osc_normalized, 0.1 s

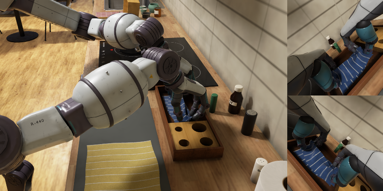R 815 125 946, 0 0 -100, 82 57 0, 31, tips 21 32 153, 30 83 155, 6 84 155. L 766 265 946, 0 0 -100, -100 -8 0, 31, tips 21 -33 153, 30 -83 154, 5 -85 154. Base. Camera 840 -619 1483, -19 82 -53, 97 23 0

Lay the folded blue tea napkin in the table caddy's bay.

[0.000, 0.000, 0.013, 0.000, 0.000, 0.000, 0.46, 0.000, 0.000, 0.000, 0.000, 0.000, 0.000, 0.000, 0.000, 0.000, -0.006, -0.001, 0.006, 0.000, 0.000, 0.000, 0.48, 0.000, 0.000, 0.000, 0.000, 0.000, 0.000, 0.000, 0.007, -0.005, 0.000, 0.000, 0.000]
